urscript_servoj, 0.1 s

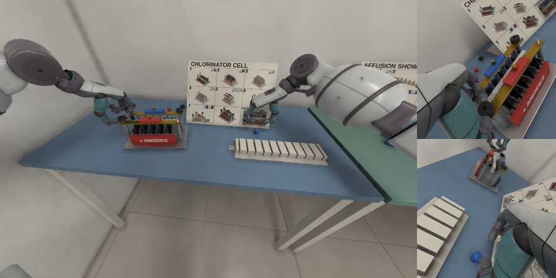R joints 118 25 -73 72 109 -79 -57, 834 15 56, 1 0 -100, -20 98 0, 19, tips 25 31 133, 25 86 135, 9 54 93. L joints 135 102 -88 125 84 -65 19, 562 518 114, 0 -1 -100, -100 9 0, 12, tips 23 -35 134, 29 -78 135, 9 -56 87. Torso joints 276. Camera 257 31 414, 71 28 -65, 37 -93 0
servoj([2.0580, 0.4276, -1.2762, 1.2588, 1.8978, -1.3811, -0.9870]) # right
rq_move(214) # right
set_thumb([0.025, 0.031, 0.133]) # right
set_index([0.025, 0.086, 0.135]) # right
set_middle([0.009, 0.054, 0.093]) # right
servoj([2.3635, 1.7829, -1.5297, 2.1758, 1.4583, -1.1332, 0.3374]) # left
rq_move(230) # left
set_thumb([0.023, -0.035, 0.134]) # left
set_index([0.029, -0.078, 0.135]) # left
set_middle([0.009, -0.056, 0.087]) # left
set_torso([0.276])

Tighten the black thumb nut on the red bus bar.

set_middle([0.009, 0.055, 0.092]) # right
rq_move(255) # left
set_thumb([0.018, -0.043, 0.132]) # left
set_index([0.034, -0.071, 0.133]) # left
